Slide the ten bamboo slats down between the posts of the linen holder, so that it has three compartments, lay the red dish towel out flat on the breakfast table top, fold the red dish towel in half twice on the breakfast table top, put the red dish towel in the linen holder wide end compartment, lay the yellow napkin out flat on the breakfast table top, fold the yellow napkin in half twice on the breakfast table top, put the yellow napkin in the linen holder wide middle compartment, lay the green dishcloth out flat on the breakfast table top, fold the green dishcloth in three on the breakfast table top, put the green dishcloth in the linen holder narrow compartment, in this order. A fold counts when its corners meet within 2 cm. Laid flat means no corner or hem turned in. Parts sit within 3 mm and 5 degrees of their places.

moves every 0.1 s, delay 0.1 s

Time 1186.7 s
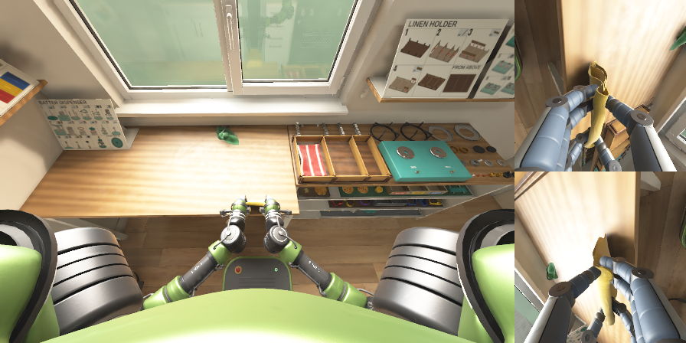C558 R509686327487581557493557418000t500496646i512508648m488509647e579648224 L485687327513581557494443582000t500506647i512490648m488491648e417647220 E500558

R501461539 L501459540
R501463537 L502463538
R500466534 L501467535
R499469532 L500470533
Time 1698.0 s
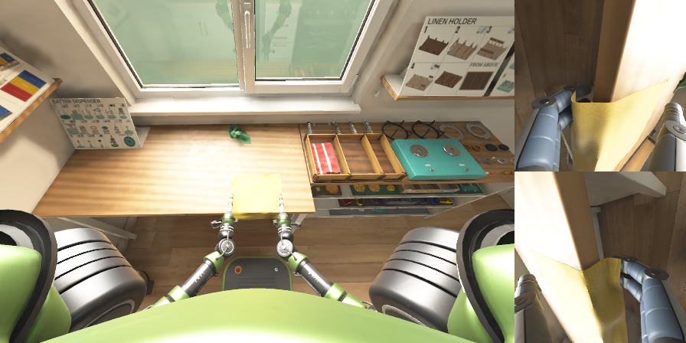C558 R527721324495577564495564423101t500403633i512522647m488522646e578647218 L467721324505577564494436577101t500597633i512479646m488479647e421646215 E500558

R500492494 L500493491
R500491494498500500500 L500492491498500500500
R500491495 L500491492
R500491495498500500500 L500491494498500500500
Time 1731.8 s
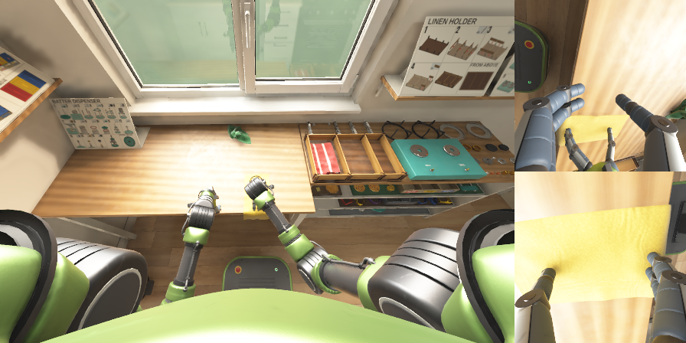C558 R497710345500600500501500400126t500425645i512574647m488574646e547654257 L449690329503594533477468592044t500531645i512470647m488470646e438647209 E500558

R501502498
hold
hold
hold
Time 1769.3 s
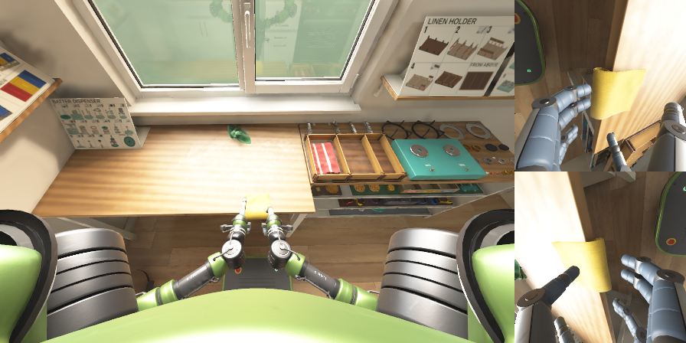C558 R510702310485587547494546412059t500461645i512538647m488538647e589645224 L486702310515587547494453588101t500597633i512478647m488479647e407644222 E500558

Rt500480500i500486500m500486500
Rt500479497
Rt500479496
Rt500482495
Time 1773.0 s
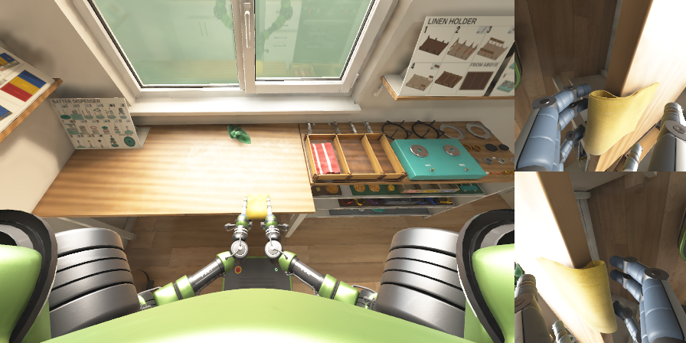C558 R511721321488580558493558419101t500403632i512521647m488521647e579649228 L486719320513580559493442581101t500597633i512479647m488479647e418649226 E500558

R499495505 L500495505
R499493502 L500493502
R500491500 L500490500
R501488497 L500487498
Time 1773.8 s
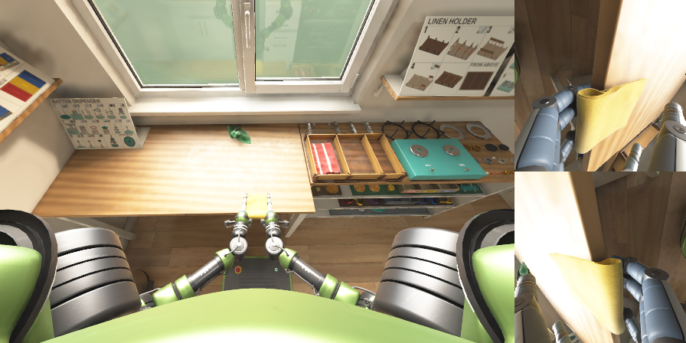C558 R510715322488580559493558419101t500403632i512521647m488521647e580649226 L486714322513580559493441581101t500597633i512479647m488479647e417648224 E500558

R500485497499500500500 L499486496
R500489499 L499489498499500501500
R501492499 L499493499
L500496499499500500500
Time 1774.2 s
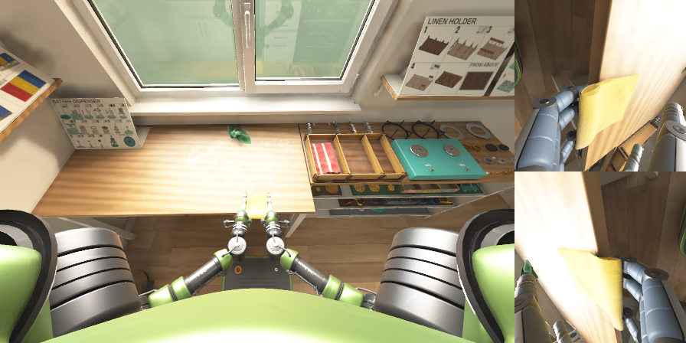C558 R511710321488581558493558419101t500403632i512521647m488521647e582648225 L485709321513580558493442581101t500597633i512479647m488479647e415647224 E500558

hold
hold
hold
Lt500498501i500502500m500502500
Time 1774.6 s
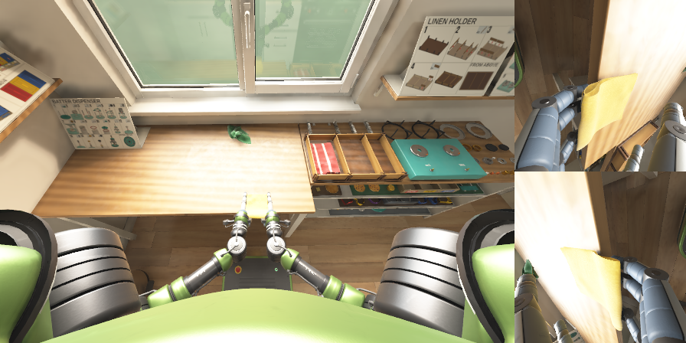C558 R511709321488581558493557418101t500403632i512521647m488521647e582648225 L485708320513581557493443582101t500597633i512479647m488479647e415647223 E500558

Lt500486509
Lt500485509
Lt500480510
Lt500468512
Lt500468509
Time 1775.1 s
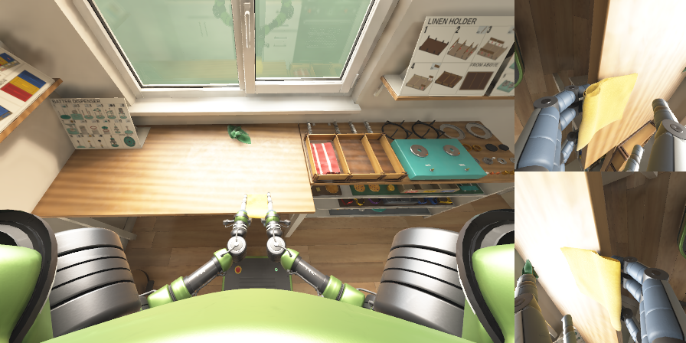C558 R511709321488581558493557418101t500403632i512521647m488521647e582648225 L485708320513581557493443582084t500581642i512480647m488481647e415647223 E500558

Lt500467506
Lt500467501
Lt500467498
Lt500468494
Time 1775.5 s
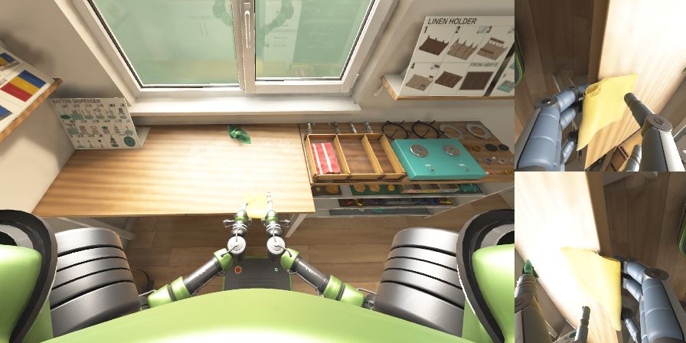C558 R511709321488581558493557418101t500403632i512521647m488521647e582648225 L485708320513581557493443582042t500540652i512480647m488481647e415647223 E500558

Lt500474492
Lt500483492
Lt500491495
hold
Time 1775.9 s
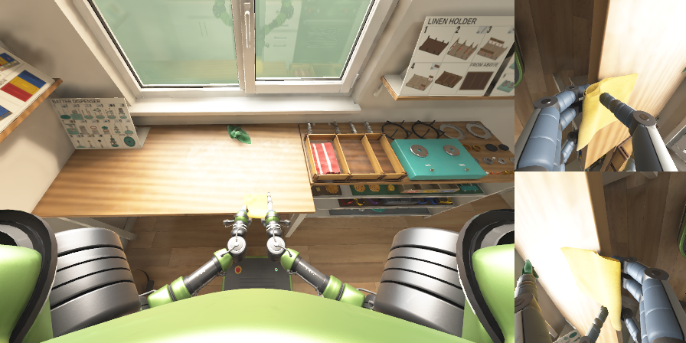C558 R511709321488581558493557418101t500403632i512521647m488521647e582648225 L485708320513581557493443582008t500505644i512480647m488481647e415647223 E500558

hold
Rt500507505i500498500m500498500
Rt500519512
Rt500516509m500499500
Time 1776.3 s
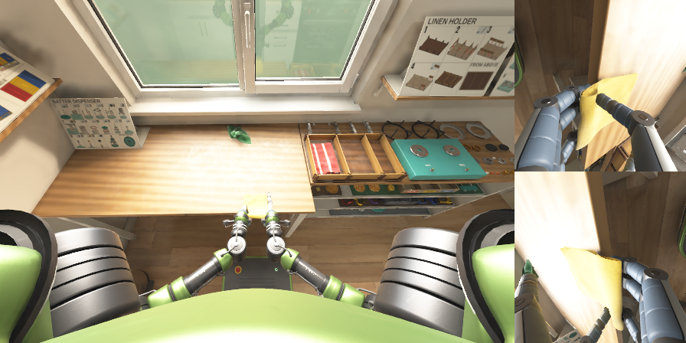C558 R511709321488581558493557418097t500407635i512521647m488520647e582648225 L485708320513581557493443582004t500502642i512480647m488481647e415647223 E500558

Rt500522510
Rt500532510
Rt500533508
Rt500533504
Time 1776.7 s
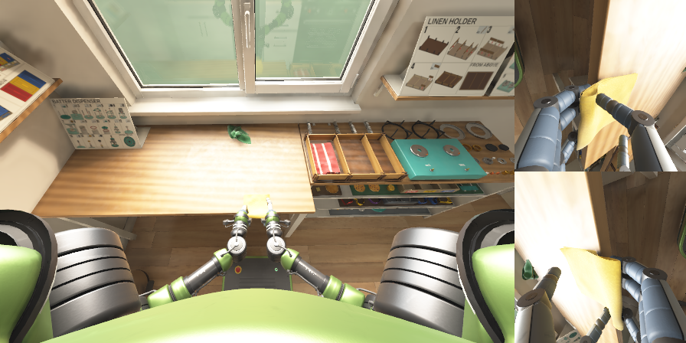C558 R511709321488581558493557418064t500439649i512520647m488520647e582648225 L485708320513581557493443582004t500502642i512480647m488481647e415647223 E500558

Rt500533500
Rt500533496
Rt500531493
Rt500523491
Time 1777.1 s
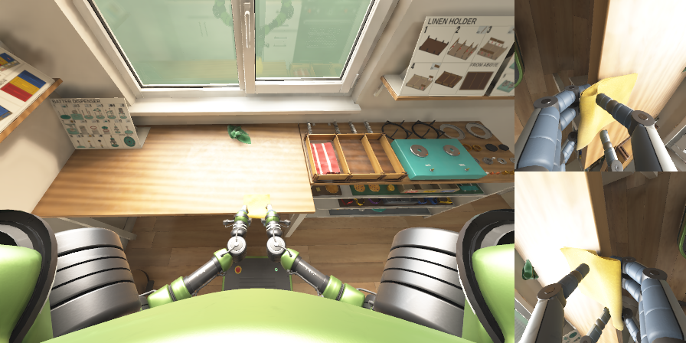C558 R511709321488581558493557418022t500480650i512520647m488520647e582648225 L485708320513581557493443582004t500502642i512480647m488481647e415647223 E500558

hold
hold
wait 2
R499501495t500496504i500496500m500496500 L500501496t500504504i500504500m500503500
R499502491t500498504i500495500m500494500 L501502492t500502504i500505500m500505500
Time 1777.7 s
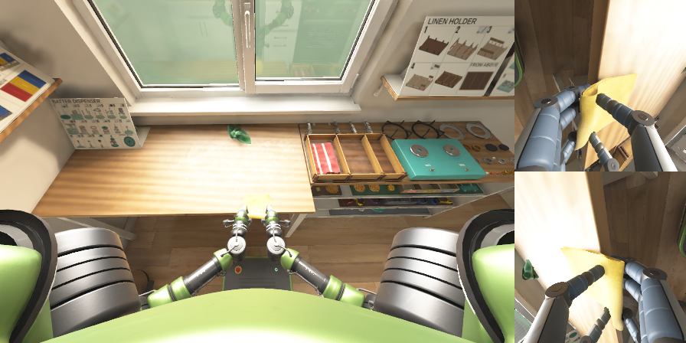C558 R511709321488581558493557418005t500498642i512520647m488520647e582648225 L485708320513581557493443582004t500502642i512480647m488481647e415647223 E500558

R499502491i500495500 L501502492t500500503i500506500m500505500
R500501494t500504501i500495500m500494500 L501502494t500497501i500506500m500505500
Rt500504500i500495500m500494500 Lt500497500i500506500m500505500
Ri500494499m500494499 Li500506499m500506499
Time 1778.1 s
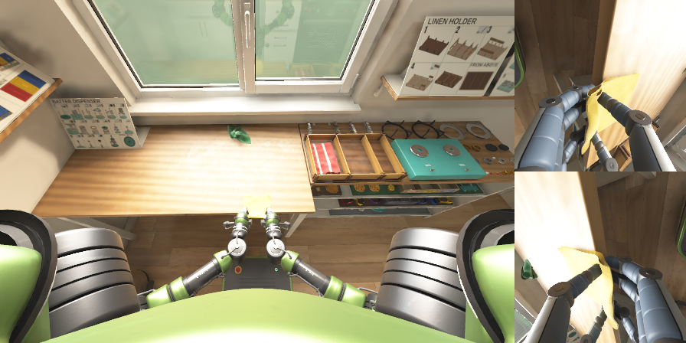C558 R510710319488581558493557418002t500496646i512515647m488514647e583647226 L486709319513581557493443582001t500504646i512486647m488485647e414647224 E500558

Ri500493499m500492499 Li500507499m500507499
Ri500492499m500492499 Li500508499m500507499
Rm500491499 Lm500508499
Ri500491498m500490498 Li500509498m500508498
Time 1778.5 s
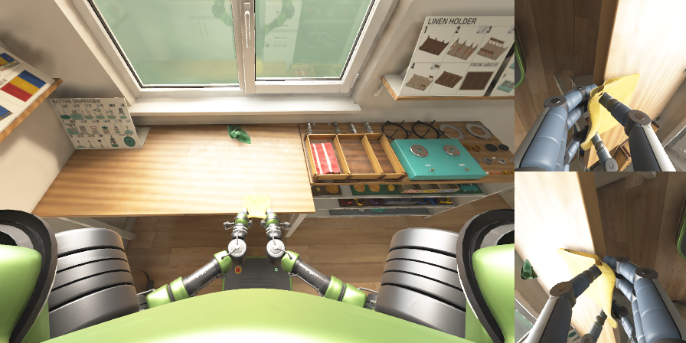C558 R511710318488581558493557418000t500495647i512512648m488511649e583647226 L486709318513581557493443582000t500505647i512489648m488488648e413647224 E500558

Ri500490498m500489498 Lt500496498i500504498m500509498
Rt500505498i500495498m500493497 Lt500495498i500505498m500505498
Rt500516492i500487494m500485493 Lt500484492i500514494m500513494
Rt500526484i500479489m500477488 Lt500474484i500522489m500521489
Rt500533477i500473485m500471483 Lt500468477i500528485m500527485
hold
Lt500470479
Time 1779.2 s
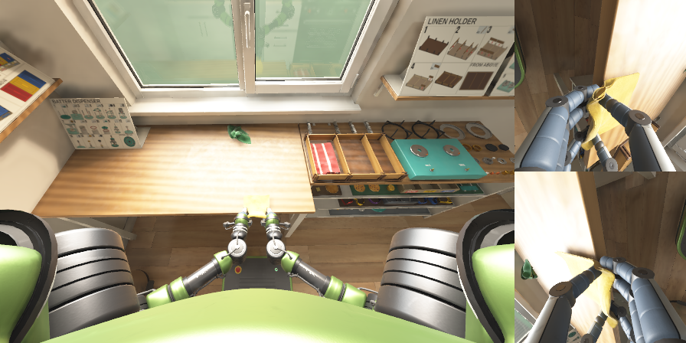C558 R511710318488581558493557418000t500496646i512508647m488508648e583647226 L486709318513581557493443582000t500503646i512491647m488490648e413647224 E500558

Rm500472484
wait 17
R500494500 L500494500
R499488500 L500487500
R500478503 L499477503
R502470505 L499469506
R502465508 L500463509
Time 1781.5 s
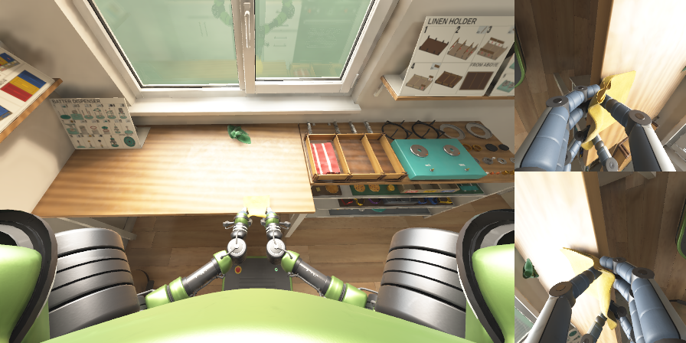C558 R510707319488581558493557418000t500496646i512508647m488508648e584647225 L486706318513581557493443582000t500503646i512491647m488490647e413647223 E500558

R502462511 L500461512
R501460516 L499459516
R500457522 L498457522
R500455530500500500500 L499455529
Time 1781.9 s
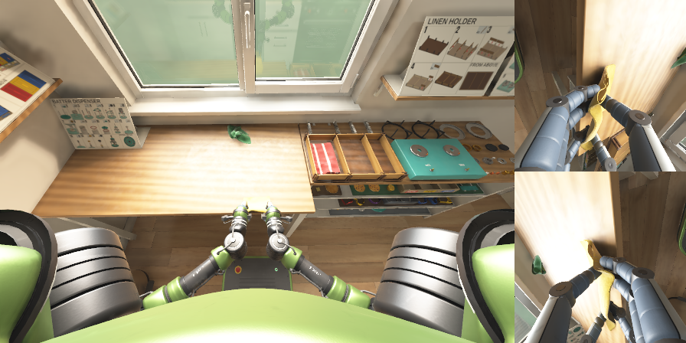C558 R511696322488581558493557418000t500496646i512508647m488508648e583647223 L486694322513581557493443582000t500503646i512491647m488490648e414647222 E500558

R500454536 L499454536
R501454539 L499455541
R501456539 L498456543
R500459537 L499460541
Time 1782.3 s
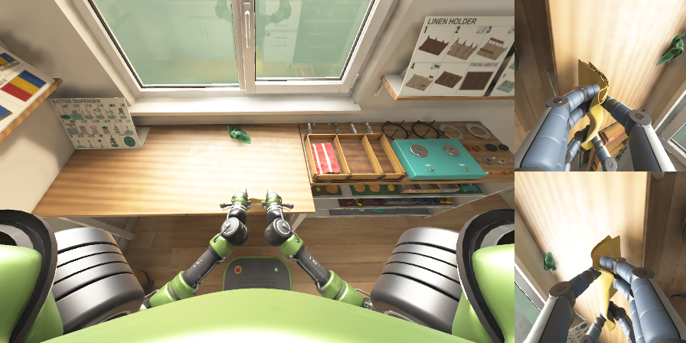C558 R510682332488581557493557418000t500496646i512508647m488508648e576649223 L486681332513581557493443582000t500503646i512491647m488490648e422649222 E500558

R499463535 L499464538
R500468534 L499468535
R501471534 L499472532
R501474533 L500475530
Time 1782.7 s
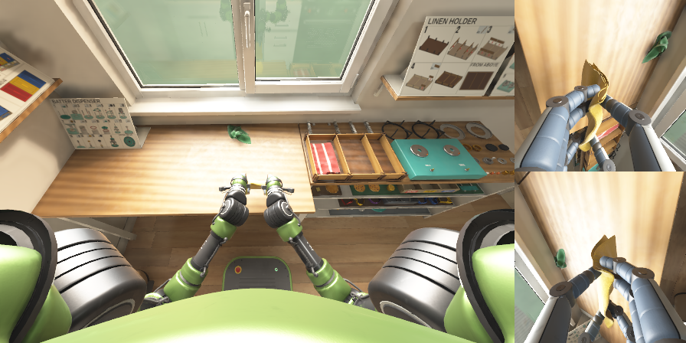C558 R510670343488581557493557418000t500496646i512508647m488508648e566652229 L485669344513581557493443582000t500503646i512491647m488490647e432652228 E500558

R500476531 L500479528
R499482526 L500483524
R499487519 L500488518
R499492511 L500492511
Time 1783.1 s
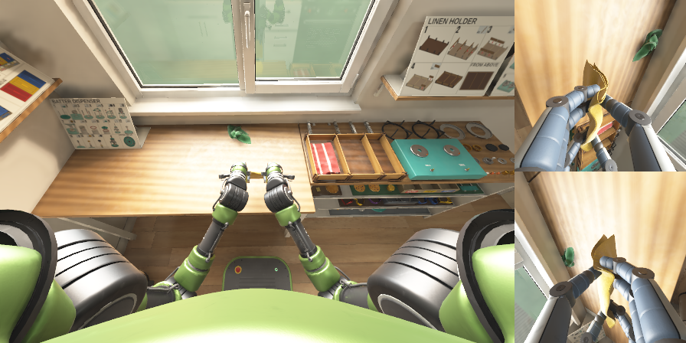C558 R510662353488581557493557418000t500496646i512508647m488508648e559654237 L485662354513581557493443582000t500503646i512491647m488490647e438654236 E500558

hold
hold
hold
hold
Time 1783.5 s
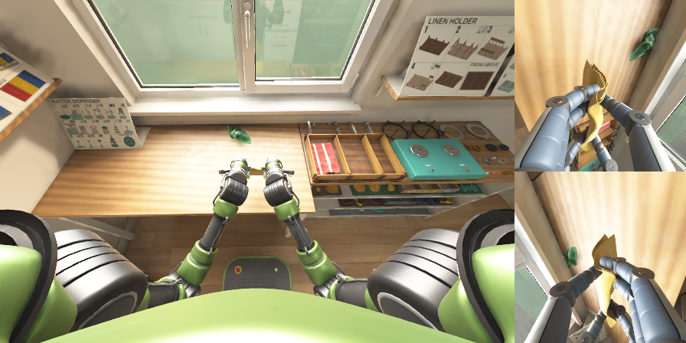C558 R510661356488581557493557418000t500496646i512508647m488508648e557654240 L485660356513581557493443582000t500503646i512491647m488490647e440654239 E500558

hold
hold
hold
hold
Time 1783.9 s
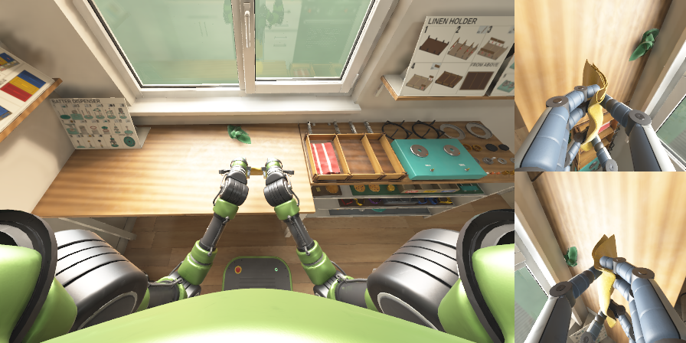C558 R510661356488581557493557418000t500496646i512508647m488508648e557654240 L485660357513581557493443582000t500503646i512491647m488490647e440654239 E500558

hold
hold
hold
hold
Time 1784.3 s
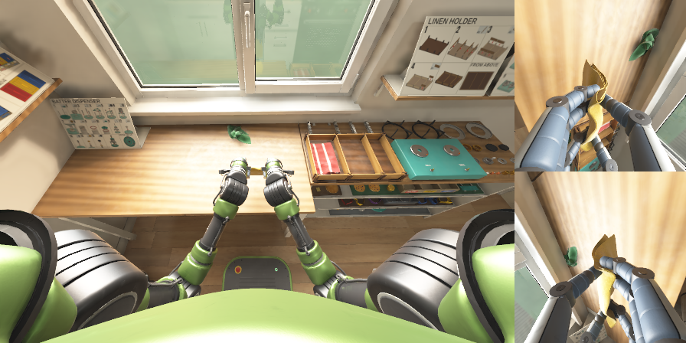C558 R510660356488581558493557418000t500496646i512508647m488508648e557654240 L486660357513581557493443582000t500503646i512491647m488490647e440654239 E500558

hold
hold
hold
hold
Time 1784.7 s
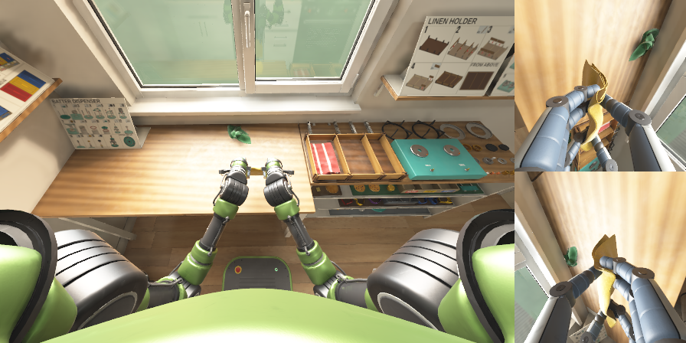C558 R510661356488581558493557418000t500496646i512508647m488508648e557654240 L486660357513581557493443582000t500503646i512491647m488490647e440654239 E500558

hold
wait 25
B500498500
B501492500
B503485500
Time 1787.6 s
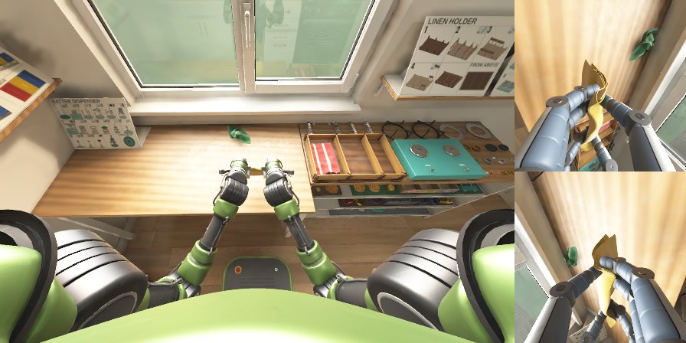C558 R510660356488581558493557418000t500496646i512508647m488508648e557654240 L486660357513581557493443582000t500503646i512491647m488490647e440654239 E500558

B505477501
B506470501
R504500500 B507463501
B508456500
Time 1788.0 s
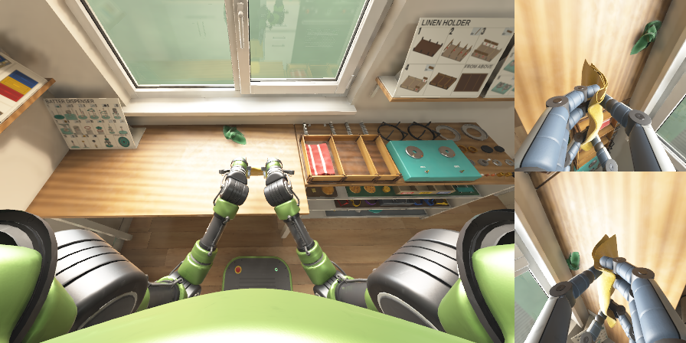C558 R510661356488581558493557418000t500496646i512508647m488508648e556654239 L486660357513581557493443582000t500503646i512491647m488490647e439654239 E500558

B509450500
B510445501
B511441501
B512437501
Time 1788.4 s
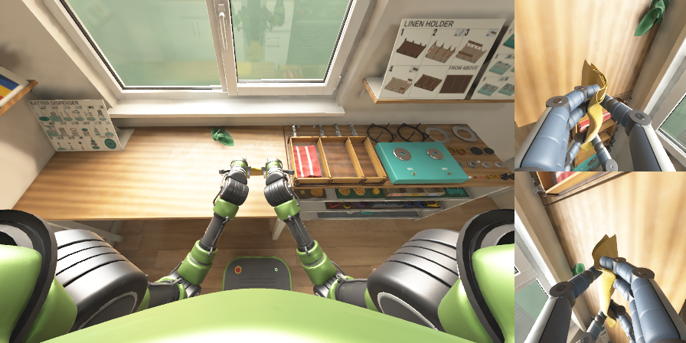C558 R510660356488581558493557418000t500496646i512508647m488508648e555654239 L486660357513581557493443582000t500503646i512491647m488490647e437654239 E500558

B512433501
B513429502
B513427501
B514426501
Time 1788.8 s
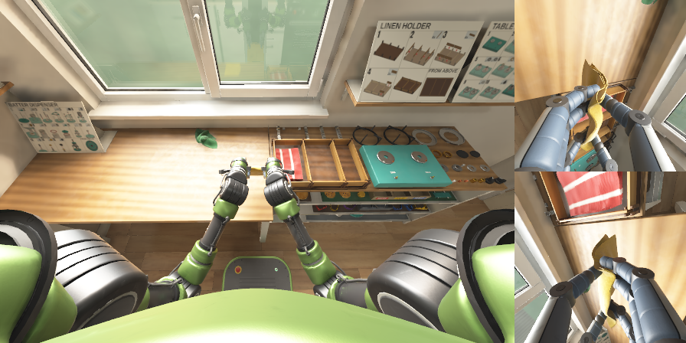C558 R510661356488581558493557418000t500496646i512508647m488508648e554654239 L486660357513581557493443582000t500503646i512491647m488490647e437654239 E500558

B513426501
B514426502
B513427501
B513428501
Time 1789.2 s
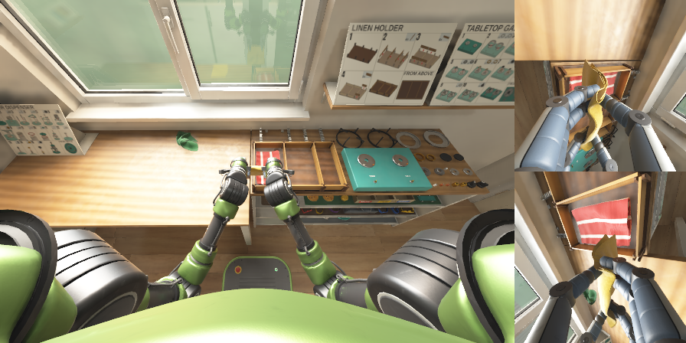C558 R510661356488581558493557418000t500496646i512508647m488508648e553654239 L485660357513581557493443582000t500503646i512491647m488490647e436654239 E500558

B513430501
B513434501
B512438501
B510442501
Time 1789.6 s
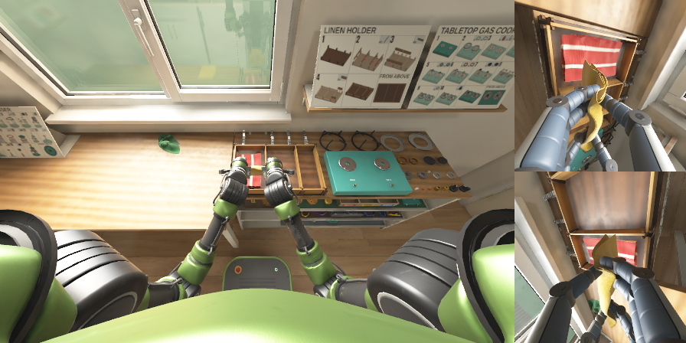C558 R510661356488581557493557418000t500496646i512508647m488508648e553654239 L485660356512581557493443582000t500503646i512491647m488490647e436654239 E500558

B509447501
B508453501
B508460501
B507466501
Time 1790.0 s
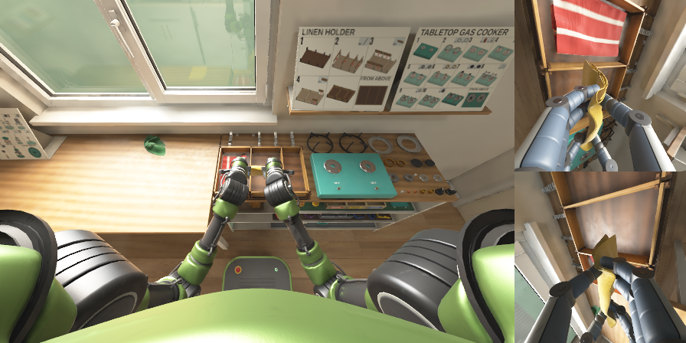C558 R510661356488581558493557418000t500496646i512508647m488508648e554654239 L485660356512581557493443582000t500503646i512491647m488490647e437654239 E500558

B505473500
B503480500
B502487500
hold
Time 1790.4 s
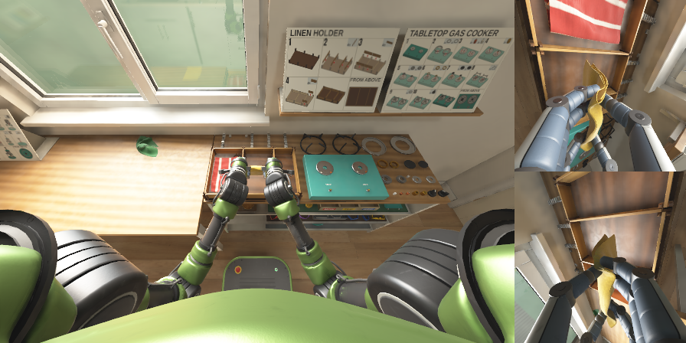C558 R510661356488581557493557418000t500496646i512508647m488508648e556654239 L485660356512581557493443582000t500503646i512491647m488490647e438654239 E500558

hold
hold
hold
hold
